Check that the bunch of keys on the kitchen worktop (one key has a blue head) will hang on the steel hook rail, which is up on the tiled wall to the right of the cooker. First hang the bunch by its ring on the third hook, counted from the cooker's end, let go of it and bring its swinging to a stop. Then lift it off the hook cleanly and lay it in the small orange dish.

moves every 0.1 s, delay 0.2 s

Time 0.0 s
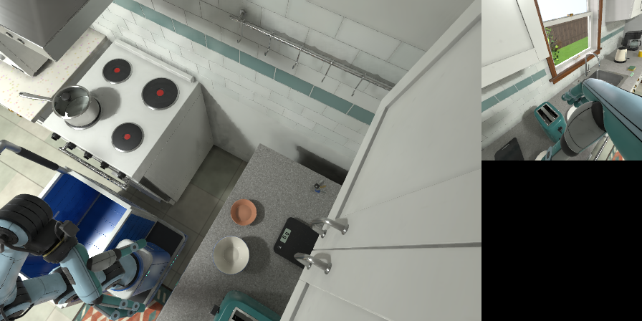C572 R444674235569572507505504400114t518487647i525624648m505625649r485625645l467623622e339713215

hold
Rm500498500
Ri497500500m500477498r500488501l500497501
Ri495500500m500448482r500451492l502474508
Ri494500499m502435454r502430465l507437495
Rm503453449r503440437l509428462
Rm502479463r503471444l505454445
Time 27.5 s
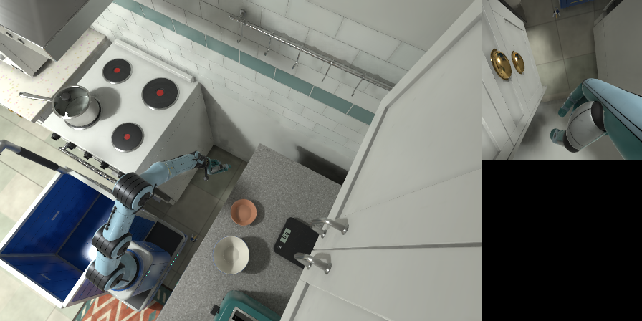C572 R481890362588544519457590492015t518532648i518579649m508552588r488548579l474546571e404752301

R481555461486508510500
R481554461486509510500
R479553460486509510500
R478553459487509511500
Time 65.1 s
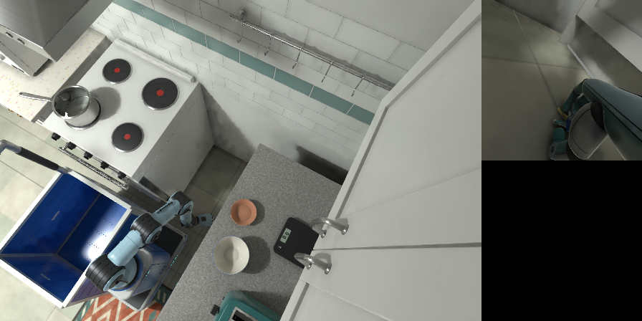C572 R441999309505600501598495521022t520528627i520584630m508552588r488548579l475546571e419882311

Rt501504501i501495500
R501502501i500495500
Rt500504500i500495500
Rt500505500i500495500
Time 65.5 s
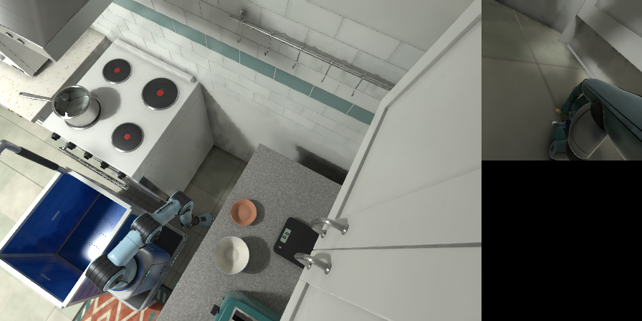C572 R441999309505600501598495521018t520529628i521577630m508552588r488548579l475546571e419882311

Rt500501500i500499499
Rt500502499i500497498m500500498r500500498l500500499
Rt501502499i501497498m500500496r500500496l500500497
Rt501503500i501496499l501500497
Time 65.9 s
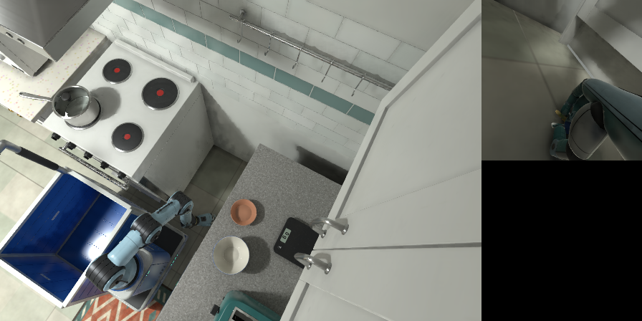C572 R441999309505600501598495521014t520531628i521575630m508552588r488548579l475546571e419882311

Rm500500496r500500496l501501497
Rm500500496r500500497l501501497
Rt500502499m500500496r500500497
Rm500500496r500501497l500500497
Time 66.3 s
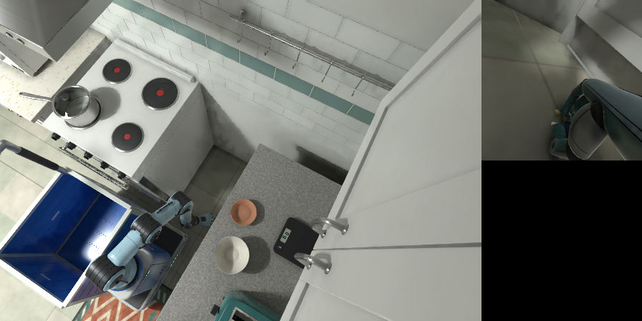C572 R441999309505600501598495521013t520532628i521575630m508552583r488548574l475547567e419882311

hold
Rm500501497r500501497l500501498
R502501501
R502499501
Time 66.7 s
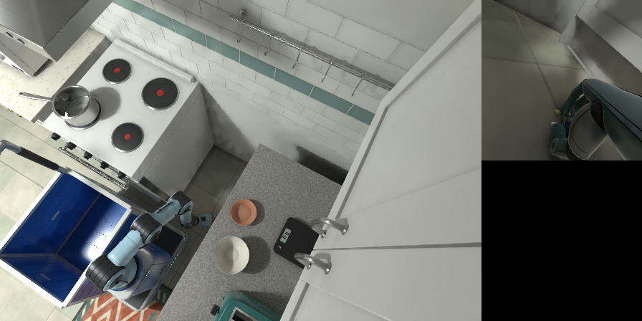C572 R441999309505600501598495521013t520532628i521575630m508552579r488548571l475547564e419882311

R501497501m500500499r499502499l500501499
R501495500
R500491500t500500499i500497498m500500501
R500489500i500497499m500500502r500500501l501499501
